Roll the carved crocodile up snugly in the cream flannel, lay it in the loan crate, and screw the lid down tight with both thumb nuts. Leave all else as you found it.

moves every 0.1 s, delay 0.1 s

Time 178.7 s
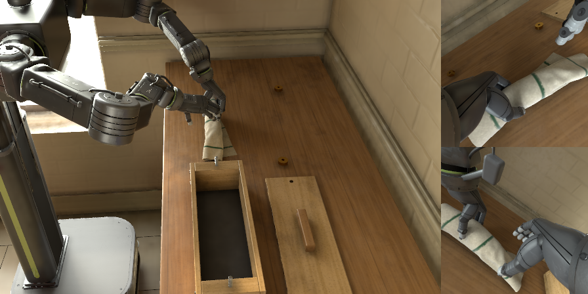C538 R485697535530593523594467511068t513499605i518580605m503580606r489580602l477578591e443640451 L490713561468591473406466497018t513479605i518447606m503449605r490455602l477453592e436651633

R494506513501503480500 L501498501498500519500t501488497e510494483
R495508514501502481500 L500499500498500518500t500492498i500508498m501502499e510495482
R497510515501502482500e503531519 L500500500498501517500t500493499i500507499m501501500
R499511516501502483500e496542516 L500499499497501516500
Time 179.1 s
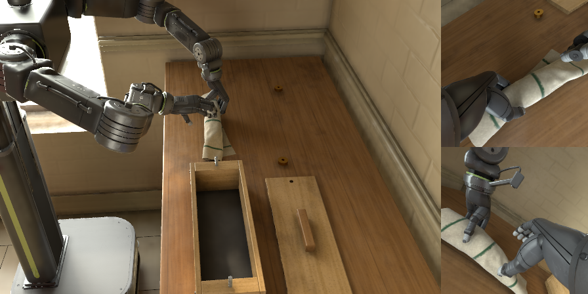C538 R484699539549584523585448508068t513499605i518580605m503580606r489580602l477578591e445649456 L490712561450582471415447499019t513479605i518447606m504450605r490455602l477453592e439649627

R499511515501502484500e488551512 L500499500497500515500m500501500
R500511513501502486500e483554509 L499499500498500514500i500508498m500502500r500501500l500501500
R501511511501502487500e482547509 L499500501499500512500t500491498l500502500e507499482
R502511509501502488500e485538509 L499500501499500511500e507497483
